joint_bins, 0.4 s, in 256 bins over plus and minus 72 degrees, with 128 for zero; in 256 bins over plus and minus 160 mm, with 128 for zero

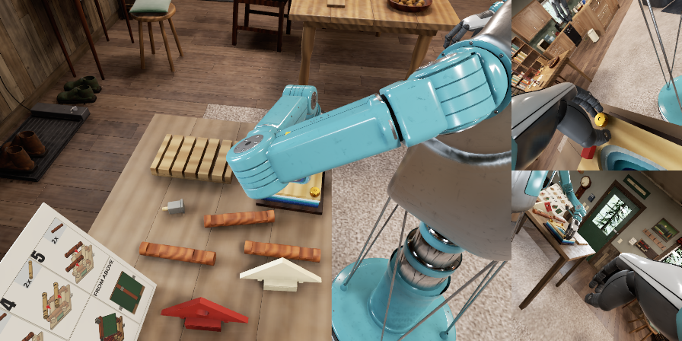R joints -34 64 39 103 123 -69 -73, 340 -413 204, 17 30 -94, 47 81 34, 12, tips 16 33 125, 21 60 126, 4 60 125. L joints 51 49 -74 113 69 -50 -22, 370 119 69, 0 3 -100, -20 98 3, 36, tips 14 -22 124, 24 -72 125, 7 -72 125. Torso joints 360. Base. Camera -130 717 748, 55 -42 -72, -60 -80 1

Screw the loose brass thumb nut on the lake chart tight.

128 128 128 128 128 128 128 30 128 128 128 128 128 128 128 128 128 91 116 153 150 46 92 225 95 128 128 128 128 128 128 128 128 128 128 128 128 128
